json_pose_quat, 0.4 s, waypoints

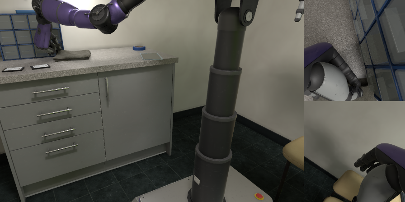R 661 75 1198, 0 0 -100, 100 0 0, 168, tips 26 -19 216, 37 182 218, 7 183 219, -22 184 213, -49 181 180. L -546 1072 968, 57 50 -65, 73 6 68, 0, tips 24 -66 218, 29 -93 221, 11 -78 114, -17 -72 104, -38 -71 93. Camera -663 -636 1231, 43 82 -39, 89 -46 0
{"right": {"position": [0.661, 0.075, 1.198], "rotation": [0.000, 0.707, 0.707, 0.000], "gripper": 0.168, "thumb": [0.026, -0.019, 0.216], "index": [0.037, 0.182, 0.218], "middle": [0.007, 0.183, 0.219], "ring": [-0.022, 0.184, 0.213], "little": [-0.049, 0.181, 0.180]}, "left": {"position": [-0.546, 1.072, 0.968], "rotation": [0.083, 0.553, 0.722, 0.408], "gripper": 0.000, "thumb": [0.024, -0.066, 0.218], "index": [0.029, -0.093, 0.221], "middle": [0.011, -0.078, 0.114], "ring": [-0.017, -0.072, 0.104], "little": [-0.038, -0.071, 0.093]}}

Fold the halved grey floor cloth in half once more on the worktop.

{"right": {"rotation": [0.000, 0.708, 0.706, 0.000], "thumb": [0.026, -0.018, 0.216]}, "left": {"position": [-0.543, 1.072, 0.969], "rotation": [0.051, 0.572, 0.725, 0.379], "gripper": 0.005, "thumb": [0.026, -0.057, 0.217], "index": [0.027, -0.107, 0.219], "middle": [0.011, -0.077, 0.126], "ring": [-0.017, -0.071, 0.113], "little": [-0.037, -0.069, 0.104]}}
